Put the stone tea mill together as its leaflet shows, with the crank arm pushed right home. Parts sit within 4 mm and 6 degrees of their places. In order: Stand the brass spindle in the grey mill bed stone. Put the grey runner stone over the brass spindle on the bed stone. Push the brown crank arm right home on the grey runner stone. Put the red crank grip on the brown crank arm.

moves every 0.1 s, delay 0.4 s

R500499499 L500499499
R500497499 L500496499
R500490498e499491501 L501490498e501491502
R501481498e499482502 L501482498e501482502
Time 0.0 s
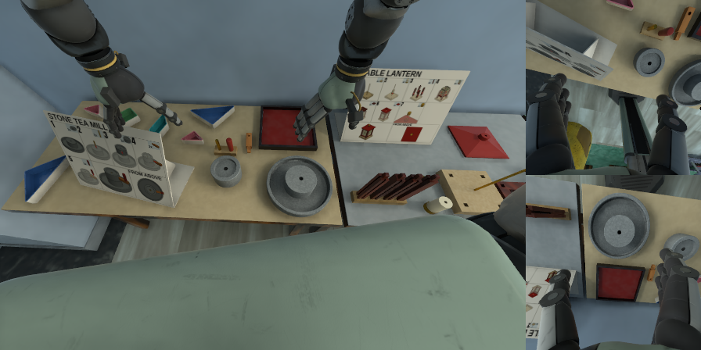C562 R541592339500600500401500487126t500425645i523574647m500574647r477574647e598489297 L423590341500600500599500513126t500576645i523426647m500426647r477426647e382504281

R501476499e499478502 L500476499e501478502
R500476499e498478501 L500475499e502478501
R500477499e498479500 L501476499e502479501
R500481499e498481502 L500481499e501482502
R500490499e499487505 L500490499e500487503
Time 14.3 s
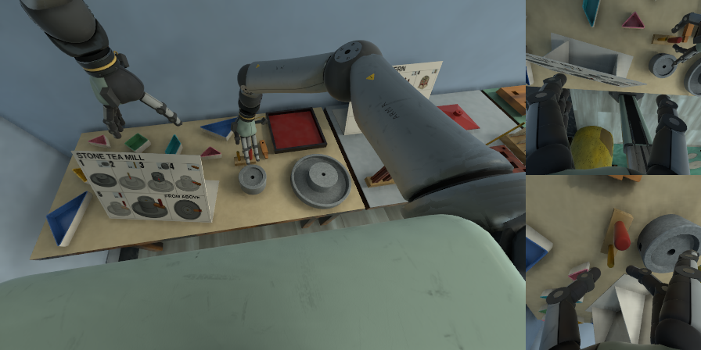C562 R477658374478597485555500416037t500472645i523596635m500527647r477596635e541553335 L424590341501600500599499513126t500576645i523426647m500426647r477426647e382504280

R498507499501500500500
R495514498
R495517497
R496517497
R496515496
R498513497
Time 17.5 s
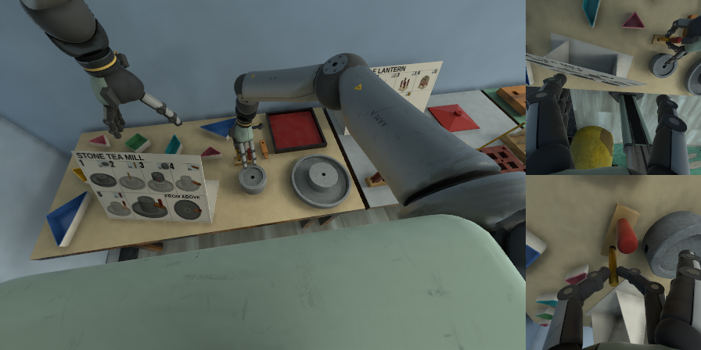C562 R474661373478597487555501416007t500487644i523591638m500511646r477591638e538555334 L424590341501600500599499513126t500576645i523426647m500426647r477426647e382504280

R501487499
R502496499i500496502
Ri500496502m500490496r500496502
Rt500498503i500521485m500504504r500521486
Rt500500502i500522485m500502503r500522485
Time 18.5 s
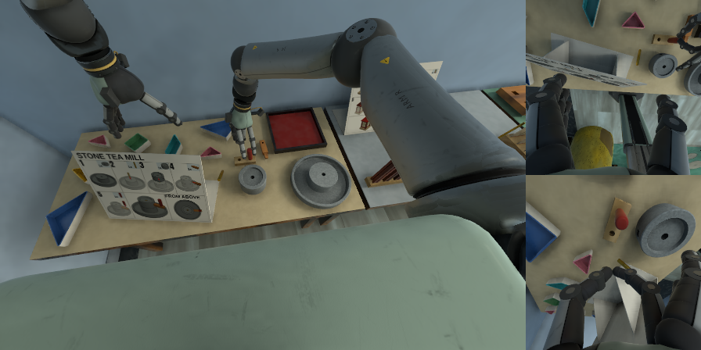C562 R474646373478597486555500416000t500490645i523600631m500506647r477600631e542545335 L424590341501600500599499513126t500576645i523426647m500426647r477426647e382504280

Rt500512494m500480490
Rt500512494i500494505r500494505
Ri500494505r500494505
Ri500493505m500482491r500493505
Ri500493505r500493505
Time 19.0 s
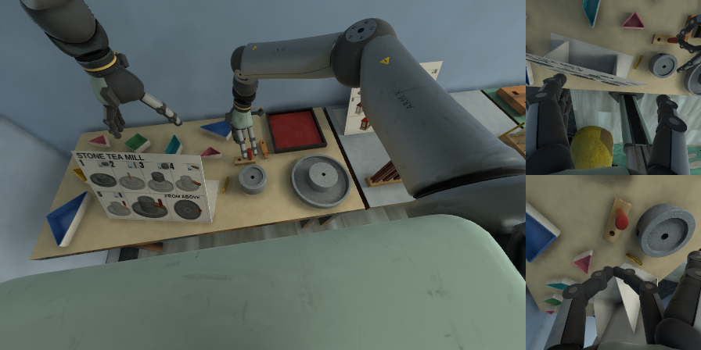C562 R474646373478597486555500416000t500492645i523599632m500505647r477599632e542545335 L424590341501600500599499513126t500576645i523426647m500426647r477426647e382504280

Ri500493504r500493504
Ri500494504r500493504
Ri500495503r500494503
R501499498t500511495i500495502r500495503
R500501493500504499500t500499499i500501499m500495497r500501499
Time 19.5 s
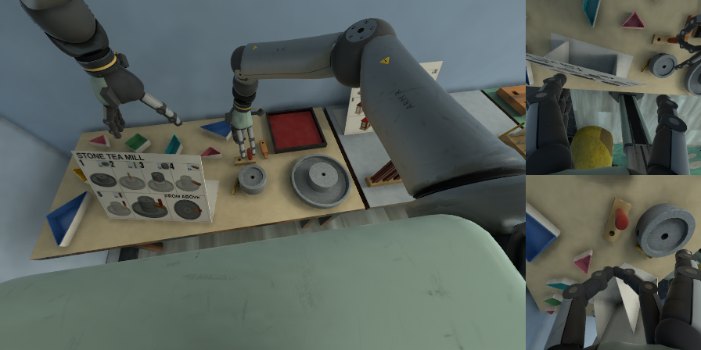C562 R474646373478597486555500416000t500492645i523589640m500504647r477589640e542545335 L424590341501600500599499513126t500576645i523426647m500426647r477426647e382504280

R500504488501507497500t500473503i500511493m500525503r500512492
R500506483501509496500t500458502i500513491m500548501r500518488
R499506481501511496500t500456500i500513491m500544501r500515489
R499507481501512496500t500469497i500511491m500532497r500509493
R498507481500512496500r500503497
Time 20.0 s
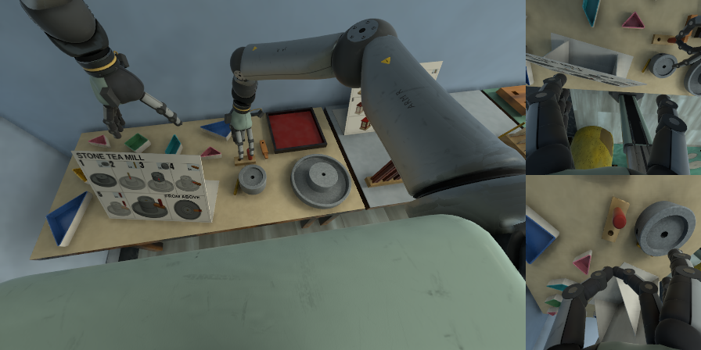C562 R473647371479597487551500414000t500490645i523584642m500505646r477584642e542545335 L424590341501600500599499513126t500576645i523426647m500426647r477426647e382504280

R499507481500512495500r500504496e493502499
R499506481501511495500r500503497
R499506481501511495500t500498500r500504497
R499507480501512496500
R498507481501511496500r500502498
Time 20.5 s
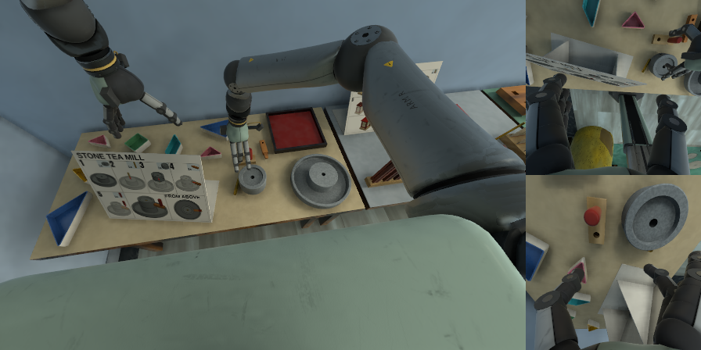C562 R472651362485599492532498405092t500445645i523602630m500555647r477600631e544548336 L424590341501600500599499513126t500576645i523426647m500426647r477426647e382504280

R499508481501511495500
R499508481500512495500
R498507481500512496500
R499507481501511495500
R499507481501511495500
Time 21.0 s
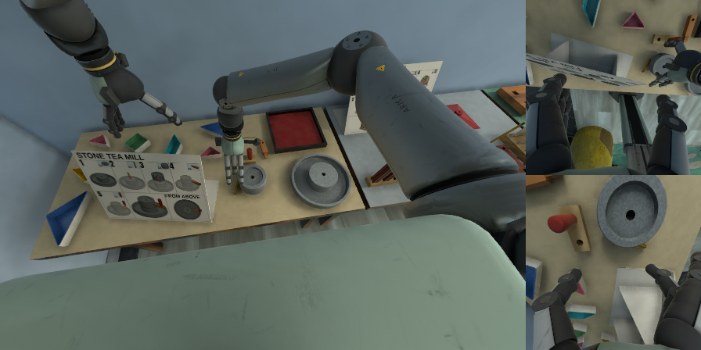C562 R471655351494600498508498400096t500442645i523603629m500556646r477603629e540550335 L424590341501600500599499513126t500576645i523426647m500426647r477426647e382504280

R499505484501509496500
R500504488501507497500
R500502493500504499500
hold
hold
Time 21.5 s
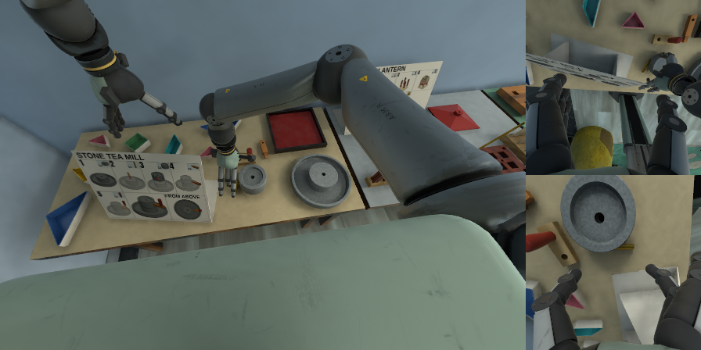C562 R470659342502600499487500401096t500442645i523603629m500556646r477603629e534554333 L424590341501600500599499513126t500576645i523426647m500426647r477426647e382504280

hold
hold
R502509499500499498500t500502500m500498500
R502518498500498497500
R502522498500498498500t500505501i500498502m500492501r500498502
R502521499500498499500t500501500i500500501m500498500r500499500
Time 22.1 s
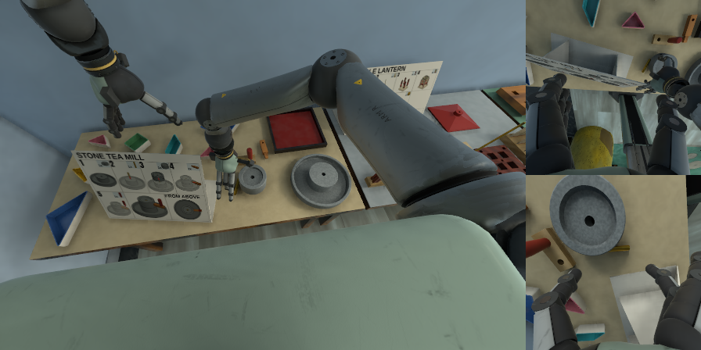C562 R470660340503600499483500401096t500442645i523603629m500556646r477603629e533555333 L424590341501600500599499513126t500576645i523426647m500426647r477426647e382504280

R502519499500499499500m500498500r500500499
R502518498t500505500i500498502m500492500r500499501
R502517499t500500499i500499500m500501500r500502499
R502516499t500501500i500501499
R502514499i500503497
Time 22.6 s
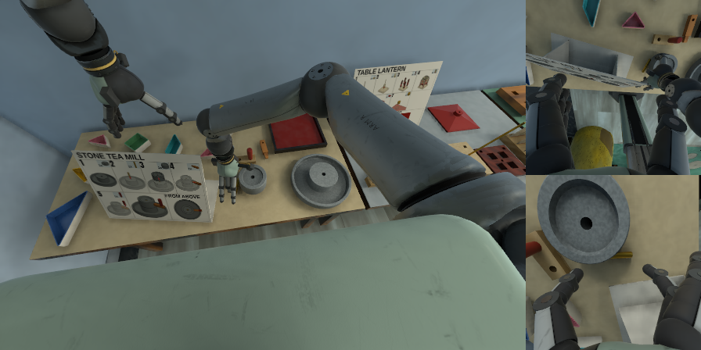C562 R470669340507600499486500401089t500445645i523602629m500551647r477601630e529561331 L424590341501600500599499513126t500576645i523426647m500426647r477426647e382504280

R502513498
R501510499
R501508499
R502506499
R502505499
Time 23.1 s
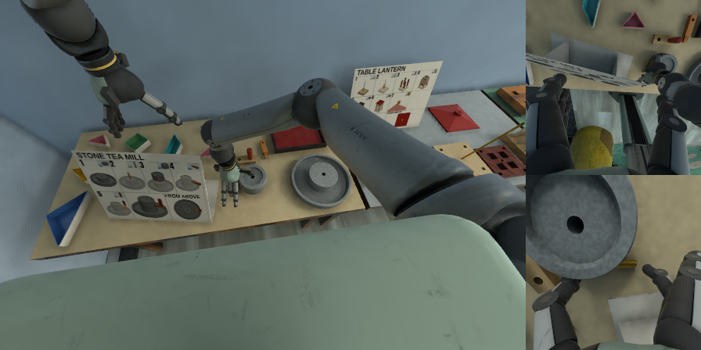C562 R471679340507600499486500401088t500446645i523600632m500552647r477603629e527567329 L424590341501600500599499513126t500576645i523426647m500426647r477426647e382504280

R502503499
hold
hold
R502501499t500505500i500502498m500497500
Rt500507500m500495500
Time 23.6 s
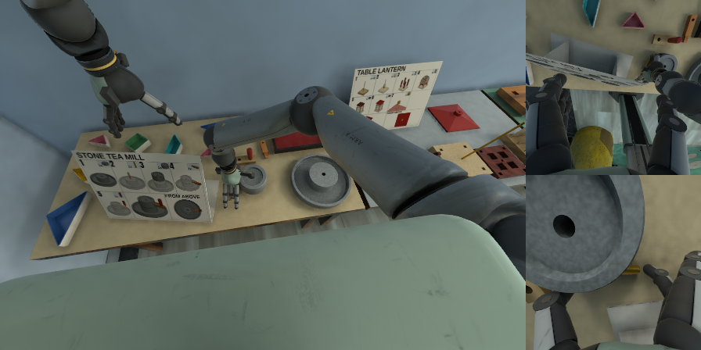C562 R471684340507600499486500401089t500446645i523600631m500552647r477603629e526570328 L424590341501600500599499513126t500576645i523426647m500426647r477426647e382504280

R502501499501499500500t500506500
Rt500504500i500503497m500495500
R502501500500500500500m500494500
R502501500
Rt500502500m500494500
Rt500503500m500494501
hold
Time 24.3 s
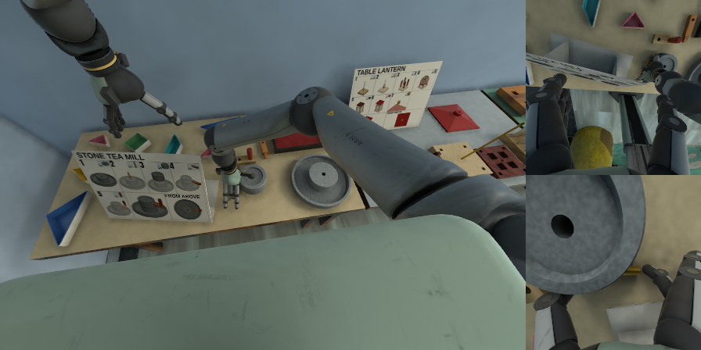C562 R471684340507600499487500401083t500450645i523599632m500551646r477603629e526570329 L424590341501600500599499513126t500576645i523426647m500426647r477426647e382504281

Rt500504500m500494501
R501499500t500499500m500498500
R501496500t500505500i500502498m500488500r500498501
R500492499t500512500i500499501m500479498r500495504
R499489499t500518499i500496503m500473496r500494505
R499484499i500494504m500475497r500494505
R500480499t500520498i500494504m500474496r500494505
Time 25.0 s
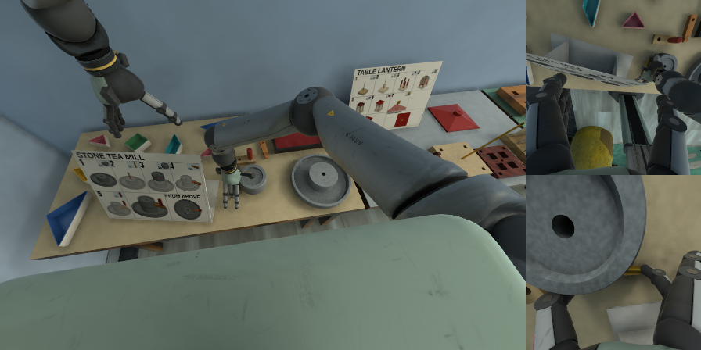C562 R471684340507600499487500401078t500451645i523599632m500547646r477603629e526570328 L424590341501600500599499513126t500576645i523426647m500426647r477426647e382504281

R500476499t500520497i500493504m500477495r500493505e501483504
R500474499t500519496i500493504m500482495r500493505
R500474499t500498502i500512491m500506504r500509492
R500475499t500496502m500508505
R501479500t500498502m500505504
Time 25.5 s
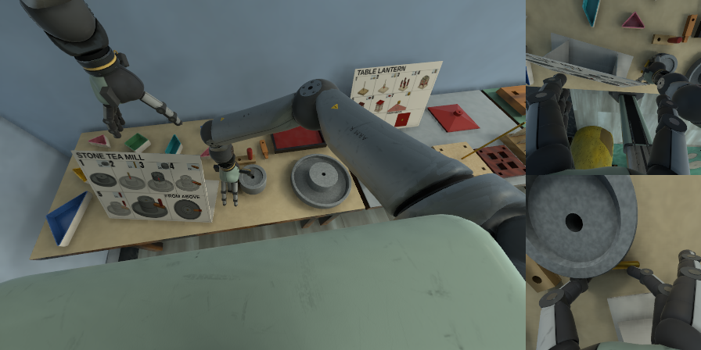C562 R470677340507600499486500401041t500465644i523592637m500524644r477595635e527566330 L424590341501600500599499513126t500576645i523426647m500426647r477426647e382503280

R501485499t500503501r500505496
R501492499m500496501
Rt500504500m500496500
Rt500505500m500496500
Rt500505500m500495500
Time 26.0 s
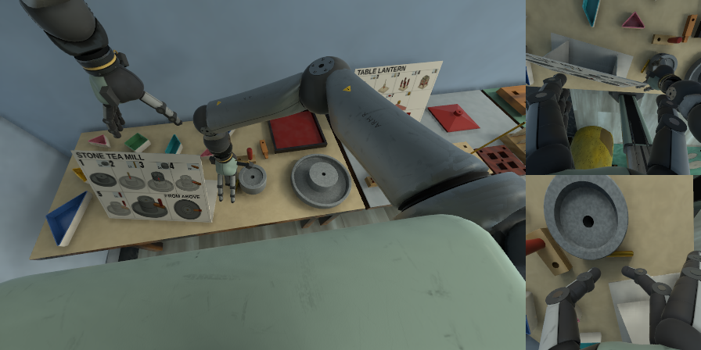C562 R470664340507600499486500401030t500472644i523601630m500520646r477601630e529557332 L424590341501600500599499513126t500576645i523426647m500426647r477426647e382503280

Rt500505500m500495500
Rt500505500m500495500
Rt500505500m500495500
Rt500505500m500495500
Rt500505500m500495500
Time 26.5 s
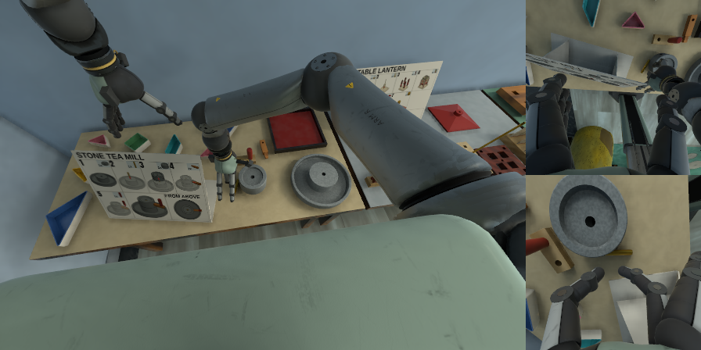C562 R470662340507600499486500401018t500478645i523602629m500514646r477603629e529556332 L424590341501600500599499513126t500576645i523426647m500426647r477426647e382503280

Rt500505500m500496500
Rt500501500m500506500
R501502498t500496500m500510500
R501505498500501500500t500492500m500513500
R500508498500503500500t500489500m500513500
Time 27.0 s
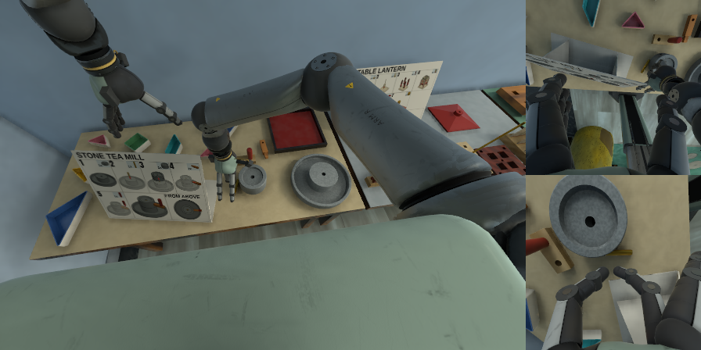C562 R470662340507600499486500401004t500485645i523602629m500507647r477603629e529556332 L424590341501600500599499513126t500576645i523426647m500426647r477426647e382503280

R500510497500503500500t500488500m500512500
R500510497500503500500t500488500m500512500
R500509498500503500500t500488500m500512500
R501509498t500487500m500512500
R501509498500501500500t500487500m500512500
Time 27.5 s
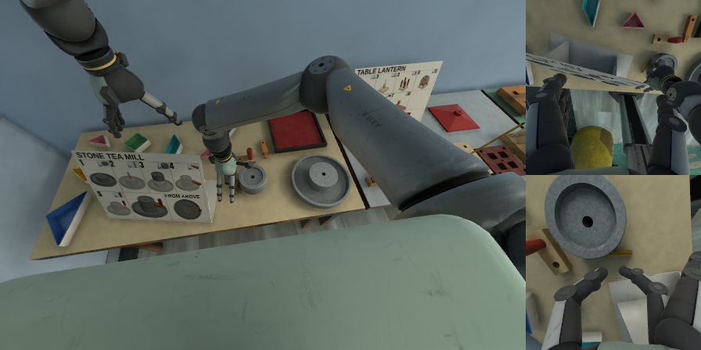C562 R469665339507600499484500401023t500479645i523602629m500520647r477603629e528559331 L424590341501600500599499513126t500576645i523426647m500426647r477426647e382503280

R501508498t500487500m500512500
R501507498t500487500m500512500
R501507499t500487500m500512500
R501507499t500488500m500512500
R502507499t500491500
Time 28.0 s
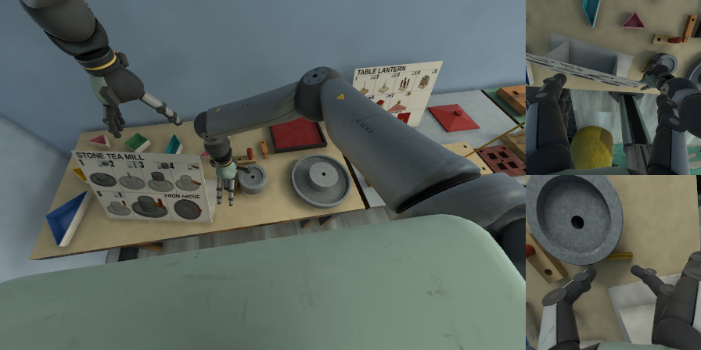C562 R469671339508600498480500402058t500462645i523602629m500537647r477603629e527562330 L424590341501600500599499513126t500576645i523426647m500426647r477426647e382503280

R502507499
R502507499
R501507499
R501507499
R502506499
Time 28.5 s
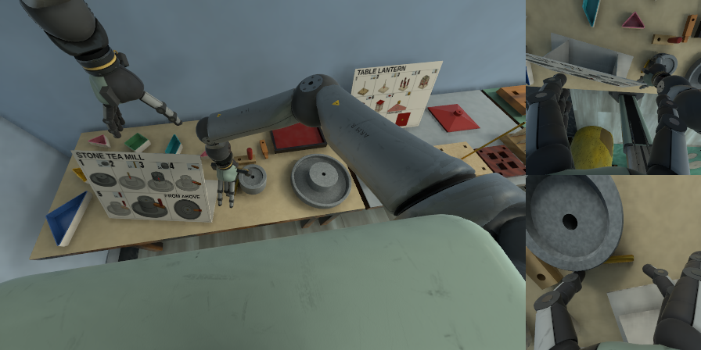C562 R469675339508600498480500402090t500446645i523602629m500554647r477603629e526565329 L424590341501600500599499513126t500576645i523426647m500426647r477426647e382503280

R502507499
R502508499
R502508499
R501508498
R500505496
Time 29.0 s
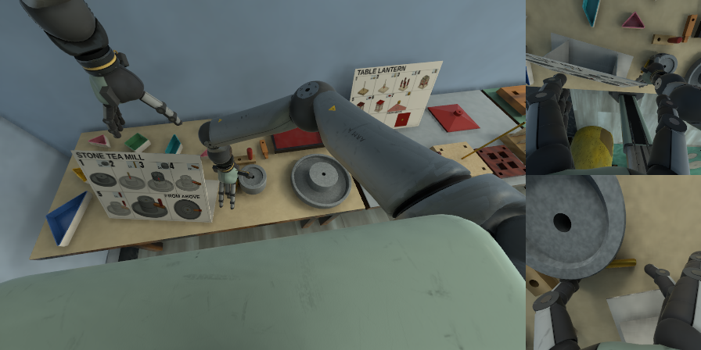C562 R469679338507600498480500402092t500444645i523602629m500554647r477603629e526568329 L424590341501600500599499513126t500576645i523426647m500426647r477426647e382503280

R500501493
R499499491
R499499491
R499499491500501501500
R500499490
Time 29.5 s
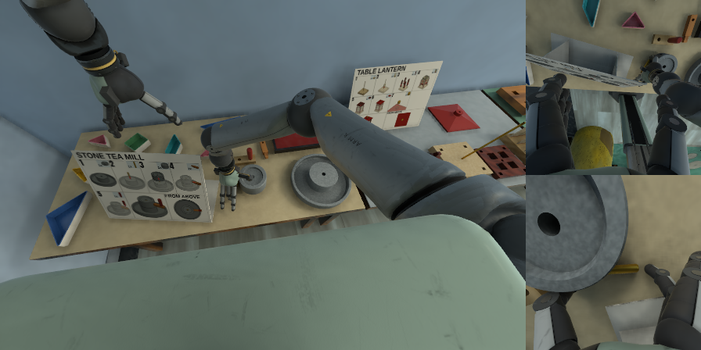C562 R469683338508600498480500402093t500444645i523602629m500554647r477603629e525571328 L424590341501600500599499513126t500576645i523426647m500426647r477426647e382503280

R500499490501500501500
R500499490501500502500
R500499490500500502500
R501499490500500502500
R501499491501500503500e504498502
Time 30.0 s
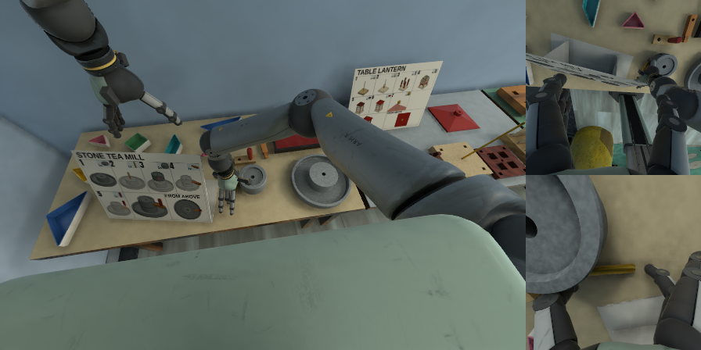C562 R468683333507600499480500402093t500444645i523602629m500554647r477603629e526571328 L424590341501600500599499513126t500576645i523426647m500426647r477426647e382503280

R501499491501500503500
R501499492
R501499493500500502500
R501499496
hold
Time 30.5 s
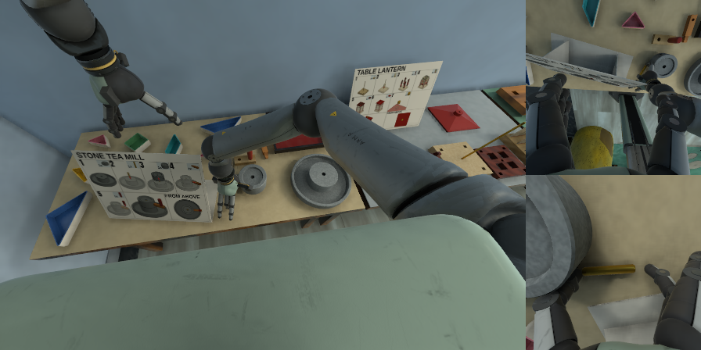C562 R468684328502600500480500402093t500444645i523602629m500554647r477603629e529571329 L424590341501600500599499513126t500576645i523426647m500426647r477426647e382504281

hold
hold
hold
R500499499
hold
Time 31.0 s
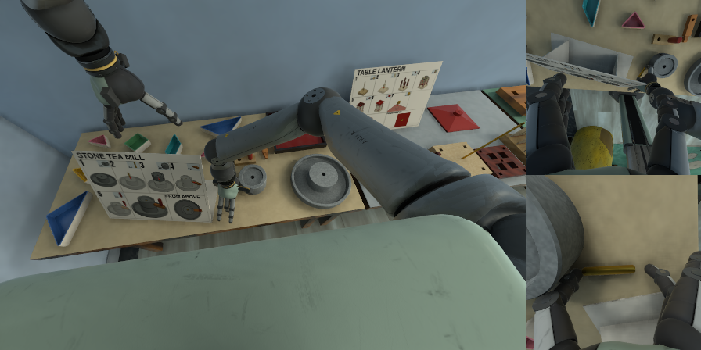C562 R468684326500600500480500402093t500444645i523602629m500554647r477603629e530571329 L424590341501600500599499513126t500576645i523426647m500426647r477426647e382504281

hold
R501500499
hold
hold
R502500502500502500500
R502501504500503500500
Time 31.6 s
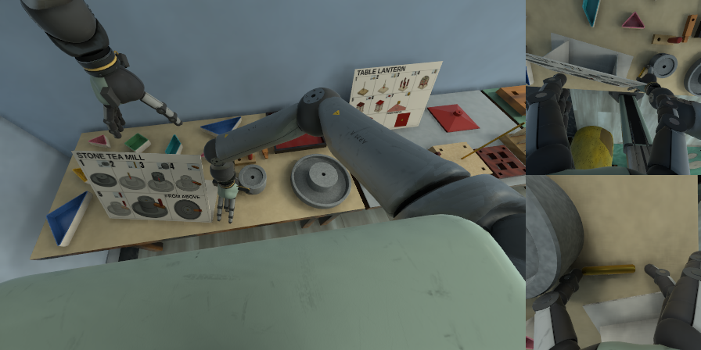C562 R468684326500600500480500402093t500444645i523602629m500554647r477603629e530571329 L424590341501600500599499513126t500576645i523426647m500426647r477426647e382504281

R502501502
R501501501
Rm500499500
hold
Rt500500499m500498500
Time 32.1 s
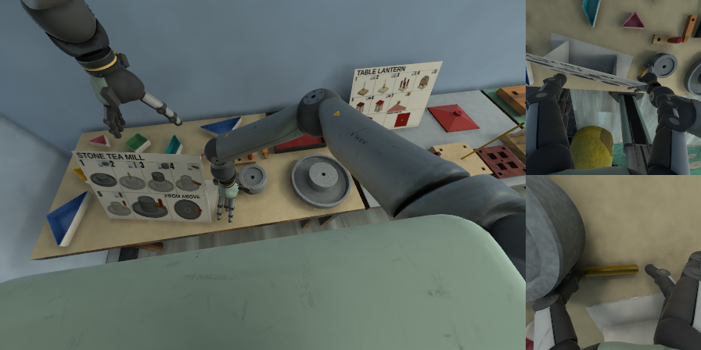C562 R468684327500600500477500403094t500444645i523602629m500555647r477603629e530572329 L424590341501600500599499513126t500576645i523426647m500426647r477426647e382504281

hold
Rt500502500m500497500
R502501499t500505500m500494500
hold
Rm500494500
Rm500493501
Rm500493501
Rt500504501m500493501
hold
Rt500504500
hold
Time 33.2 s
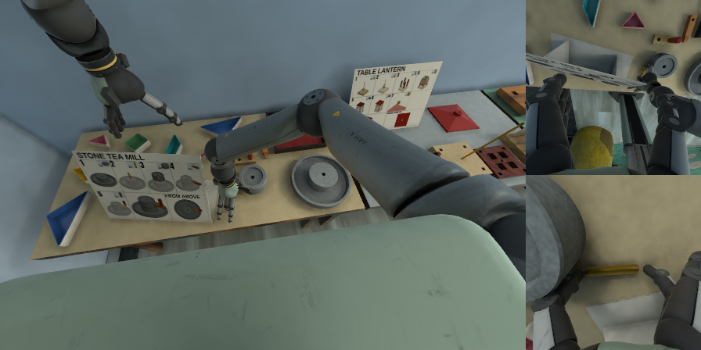C562 R468684327500600500477500403086t500447645i523602629m500551646r477603629e530572329 L424590341501600500599499513126t500576645i523426647m500426647r477426647e382504281

Rt500504500m500495500
Rt500504500
Rm500494500
Rt500504500
Rt500504500m500494500
hold
Rt500499500m500494500
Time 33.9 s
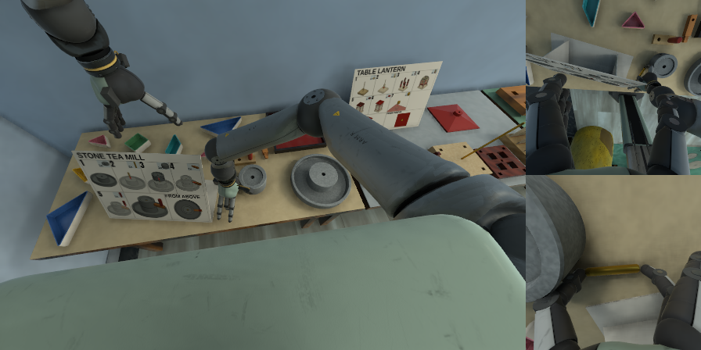C562 R468684327500600500477500403081t500450645i523602629m500548646r477603629e530572329 L424590341501600500599499513126t500576645i523426647m500426647r477426647e382504281

R501500500t500503501m500493501r500499501
Rt500510500i500497502m500484499r500495504
R502499500t500517499i500494505m500475497r500494505
Rt500518499i500494505m500473497r500494505
Rt500519498i500494505m500473496r500494505
R501498499i500494505r500494505
Ri500493505r500493505
R501497499i500494504r500493504
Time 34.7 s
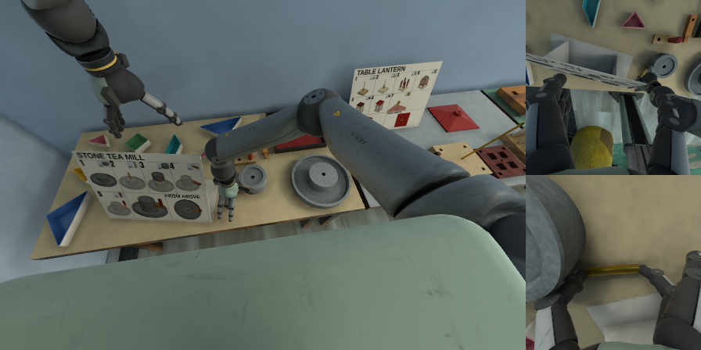C562 R468684327500600500477500403074t500452645i523599633m500544646r477598633e530572329 L424590341501600500599499513126t500576645i523426647m500426647r477426647e382504281

R501496500
R501496500i500496503r500494504
R501496499i500496502r500493504
hold
Ri500499500r500498501
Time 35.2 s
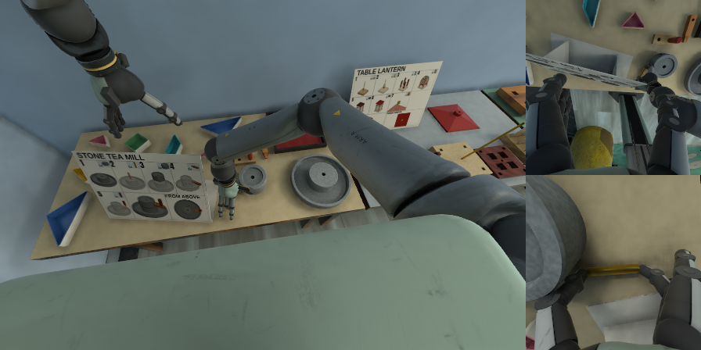C562 R468683327500600500477500403074t500453645i523589640m500544646r477588640e530571329 L424590341501600500599499513126t500576645i523426647m500426647r477426647e382504281

Ri500497501r500498501
Ri500496502r500498501
R501498499
R501493499i500496502
R501486499
R501479499
R501474499
